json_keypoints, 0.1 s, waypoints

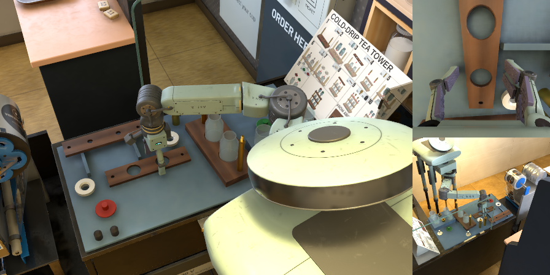R 704 43 31, 0 0 -100, 99 -15 0, 82. Base. Camera -127 382 1111, 57 -35 -74, -53 -85 0
{"arm": {"points": [704.0, 42.6, 151.0, 654.0, 50.6, 30.8, 754.9, 35.1, 31.2]}, "base": [0.0, 0.0, 0.000]}

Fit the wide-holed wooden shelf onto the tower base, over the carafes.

{"arm": {"points": [703.7, 43.1, 148.8, 654.1, 51.0, 28.5, 754.8, 34.9, 29.1]}, "base": [-0.2, 0.1, 0.000]}
